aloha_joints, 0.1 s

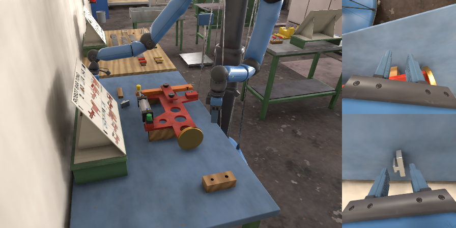R joints 52 34 51 3 -73 -16, 457 -674 53, 17 -12 -98, 59 81 0, 46. L joints -16 13 95 0 -107 -58, 493 94 106, 0 0 -100, 96 27 0, 33. Torso joints 770. Base. Camera 1493 331 765, -77 -35 -54, -42 91 0
[-0.286, 0.222, 1.655, 0.000, -1.874, -1.008, 0.36, 0.902, 0.601, 0.884, 0.056, -1.282, -0.285, 0.49, 0.770, 0.000, 0.000, 0.000]

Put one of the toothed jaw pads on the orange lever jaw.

[-0.285, 0.222, 1.655, 0.000, -1.874, -1.008, 0.36, 0.901, 0.622, 0.795, 0.057, -1.213, -0.287, 0.07, 0.770, 0.000, 0.000, 0.000]
